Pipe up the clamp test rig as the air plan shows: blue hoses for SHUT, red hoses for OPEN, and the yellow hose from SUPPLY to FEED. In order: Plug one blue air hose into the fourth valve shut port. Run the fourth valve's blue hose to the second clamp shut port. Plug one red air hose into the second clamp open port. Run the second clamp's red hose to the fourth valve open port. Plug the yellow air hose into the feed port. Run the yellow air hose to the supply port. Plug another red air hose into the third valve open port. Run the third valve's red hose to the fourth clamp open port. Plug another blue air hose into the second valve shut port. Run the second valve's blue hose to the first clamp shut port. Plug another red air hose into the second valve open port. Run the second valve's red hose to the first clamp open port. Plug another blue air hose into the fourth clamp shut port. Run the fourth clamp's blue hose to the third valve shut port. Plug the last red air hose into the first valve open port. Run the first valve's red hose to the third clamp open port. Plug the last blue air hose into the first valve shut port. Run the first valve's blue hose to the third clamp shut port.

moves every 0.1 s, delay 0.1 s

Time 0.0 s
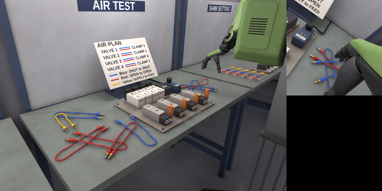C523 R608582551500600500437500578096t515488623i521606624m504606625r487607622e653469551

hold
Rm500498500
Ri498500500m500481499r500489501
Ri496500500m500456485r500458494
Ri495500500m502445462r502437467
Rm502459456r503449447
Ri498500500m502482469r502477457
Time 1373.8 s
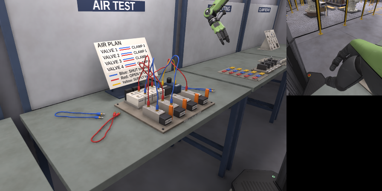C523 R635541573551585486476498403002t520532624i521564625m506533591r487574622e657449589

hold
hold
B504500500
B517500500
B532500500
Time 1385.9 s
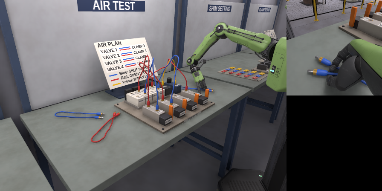C523 R612624576549586490476502403000t519535623i521563625m506533591r482645598e632527591

Rt501493503i500500502
Rt501504501i500492500
Rt500514498i501492500
Rt499514498i501492500
Rt497509498i500492499
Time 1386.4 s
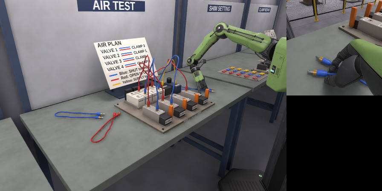C523 R612624576549586490476502403000t522536625i521560626m506533591r482645598e632527591

Ri499492499
Ri498489497
hold
hold
R500502501
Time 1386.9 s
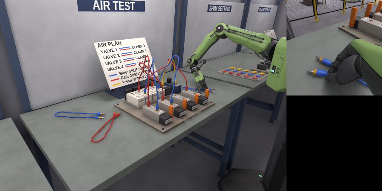C523 R612624575550586490476502403000t521539625i521556627m506533591r482645598e632527591

hold
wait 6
R500501501500500500500
R500499501
R499497501499500500500t501506498
R499495500
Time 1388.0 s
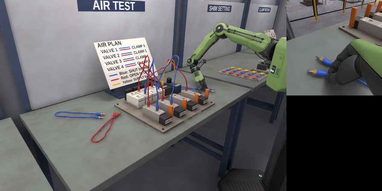C523 R612624576550586490476502403000t521539625i521556627m506533591r482645598e632527591

R500493500499500500500
R500492500498500499500
R501492500498500498500
R502493500498500497500
R501493500499499496500
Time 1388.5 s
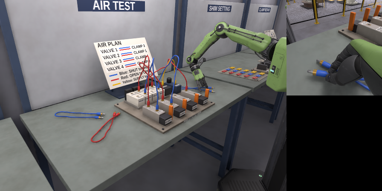C523 R612620576551585487476499403000t521539625i521556627m506533591r482645598e633526591

R501493499499499496500
R500493499499499496500
R500492500499499497500
R499492500499498497500
R499492500500498496500
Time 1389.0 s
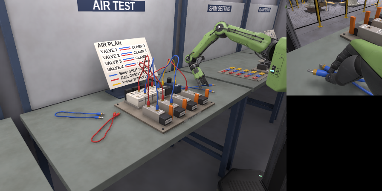C523 R613616576557581486478499402000t521539625i521556627m506533591r482645598e631526590

R499493499500498496500
R499494499500498497500
R499494499500499497500
R499495500500499497500
R499496500500498498500
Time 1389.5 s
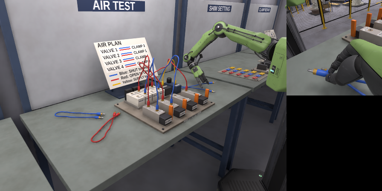C523 R612613575562577488481500402000t521539625i521556627m506533591r482645598e629525587

R499497499500499498500
hold
hold
hold
hold
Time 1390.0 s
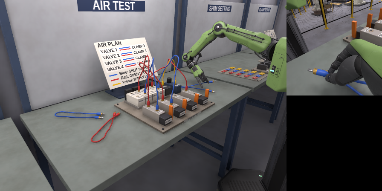C523 R612611575564576489483501402000t521539625i521556627m506533591r482645598e628525586

R500499501
R500498502500501499500
R500498503501501498500
R500498503501501497500
R500497504501502497500
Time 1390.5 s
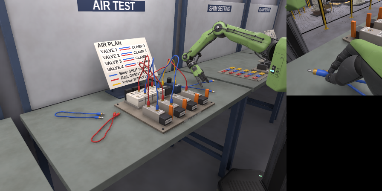C523 R612610576566574489481502402000t521539625i521556627m506533591r482645598e628525587

R501497504501502497500
R501497504501502497500
R501498504501501497500
R500498503501501497500
R500498501
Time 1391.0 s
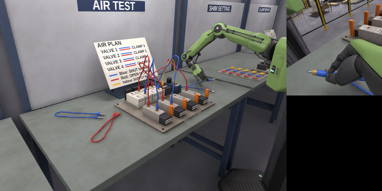C523 R613609579570571488478504402000t521539625i521556627m506533591r482645598e627527587

hold
hold
hold
Rr502487512
Rr503487512
Rr503486512
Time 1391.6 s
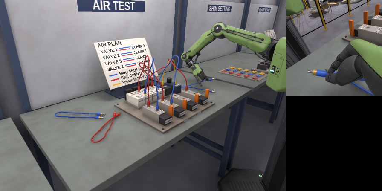C523 R613609579570570487478505403000t521539625i521556627m506533591r483642600e627527587

Rr501485510
Rr498484509
Rr498484508
Rr500483507
Rr501483505
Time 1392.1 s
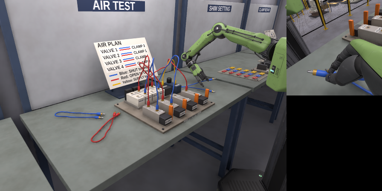C523 R613609579570570487478505403000t521539625i521556627m506533591r484616618e627527587

Rr501483504
Rr501483503
Rr502483501
Rr502483500
R500500500r502484499
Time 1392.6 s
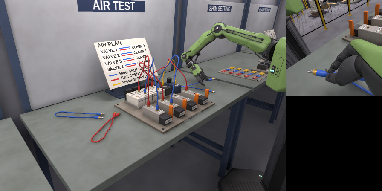C523 R613609579570570487478505403000t521539625i521556627m506533591r486589625e627527587

R500505500r501487498e500506501
R500513500r500490498e501514501
R500520500r500494498e500520500
R500521500e500521500
R500518500e501519500
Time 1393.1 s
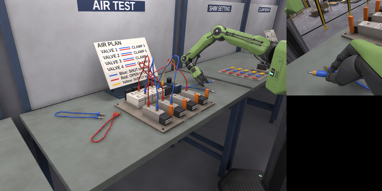C523 R613614579570570488478505403000t521539625i521556627m506533591r487569623e627532587

R500510500e501512500
hold
hold
hold
hold
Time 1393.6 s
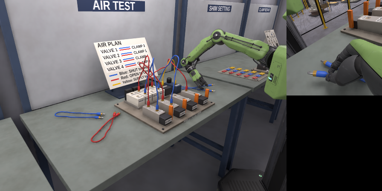C523 R613619579570570488478505403000t521539625i521556627m506533591r487568622e627537587

Rr500492500
Rr500485494
Rr501485494
Rr501485493
Rr502487492
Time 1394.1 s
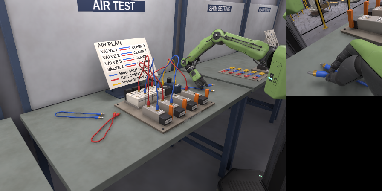C523 R613619579570570488478505403000t521539625i521556627m506533591r488555617e627537587

Rr502489492
hold
hold
hold
hold
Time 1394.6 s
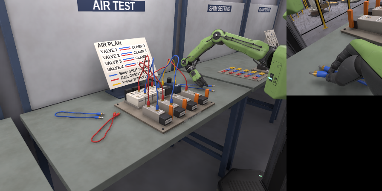C523 R613619579570570488478505403000t520539625i521555627m505532590r490544611e627537587

hold
hold
R500499500499500501500
R501499500499500502500
R501500501498500504500
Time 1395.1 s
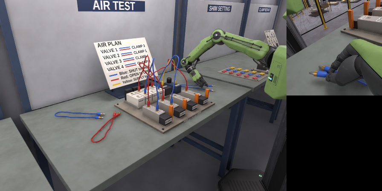C523 R613619579570570487478504403000t520539625i521555627m505532590r490544611e627537587

R501500501497500505500
R501499501497500505500
R501500501497499505500
R501500501497499506500
R501500501497500506500
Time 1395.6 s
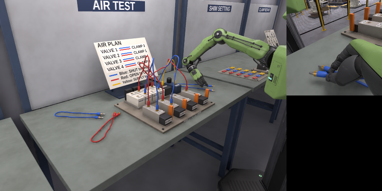C523 R613619580564575484479498402000t520539625i521555627m505532590r490544611e631536589

R501499501497500505500
R501499500497499505500
R500500500497499506500
R500500500497499506500
R500500500497499506500
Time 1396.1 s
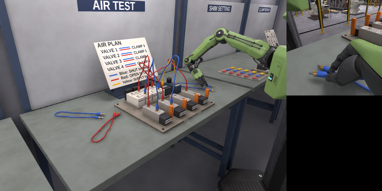C523 R613619580555581481481490402000t520539625i521555627m505532590r490544611e634535592

R500500500497499506500
R500499500497500505500
R500499500497500505500
R500500500497499506500
R500500500497499506500
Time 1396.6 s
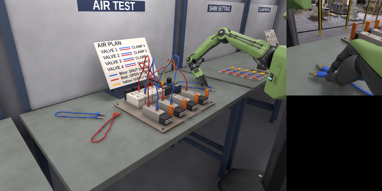C523 R613619580546586477483483403000t520539625i521555627m505532590r490544611e638535594

R500500500497500506500
R500500499497500506500
R500500499498499505500
R500500499498499504500
R499499500498499504500
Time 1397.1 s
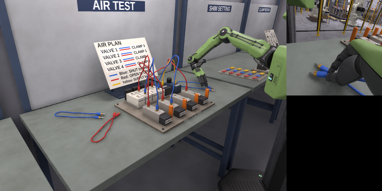C523 R613619580537589473487477404000t520539625i521555627m505532590r490544611e642535596

R499499500499500503500
hold
hold
Rt499495500i500506501
Ri500508501
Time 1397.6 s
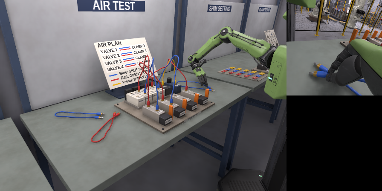C523 R612619579533590472488475404000t520539625i521555627m505532590r490544611e644535597

Rt499495500
Ri500506500
Ri501502500
Ri500500499
Ri500497499
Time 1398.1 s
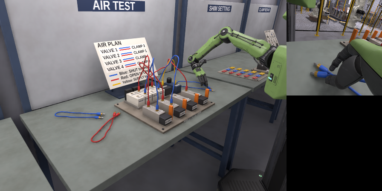C523 R612619579533590472488475404000t519533625i521563627m506532589r490543610e644535597

Ri500497499
Ri500498499
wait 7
R500502500500500501500
R500504500
R499504500501500500500
R499504501502500500500
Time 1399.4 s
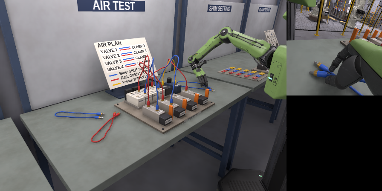C523 R612620580533590472488475404000t519533625i521561626m506532589r490543610e644535597

R499504501501500501500
R499503500501500501500
R499502500
hold
hold
